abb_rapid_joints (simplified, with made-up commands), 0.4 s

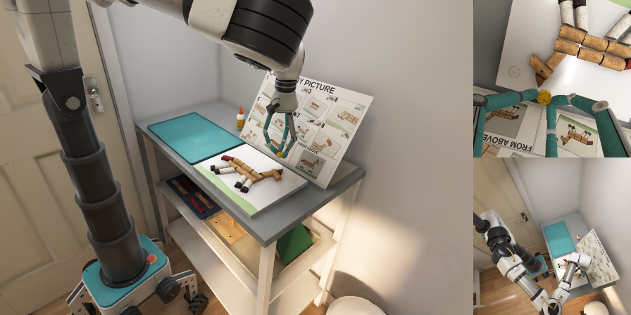R joints 47 72 -73 114 68 -73 -26, 449 -403 81, 0 1 -100, 36 93 1, 14, tips 0 -30 199, 5 2 200, -4 1 200. Torso joints 545. Base. Camera -180 -805 532, 61 57 -55, 68 -73 0
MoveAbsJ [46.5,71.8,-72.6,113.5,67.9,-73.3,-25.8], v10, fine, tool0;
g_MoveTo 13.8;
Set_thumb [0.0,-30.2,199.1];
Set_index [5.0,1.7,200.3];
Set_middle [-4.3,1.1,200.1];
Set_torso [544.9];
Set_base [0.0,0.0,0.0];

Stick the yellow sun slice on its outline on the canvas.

MoveAbsJ [42.3,76.7,-73.1,109.3,68.7,-65.8,-31.5], v200, fine, tool0;
g_MoveTo 0.0;
Set_thumb [0.0,-27.5,198.7];
Set_index [-1.9,-0.7,198.0];
Set_middle [2.0,-1.1,197.9];
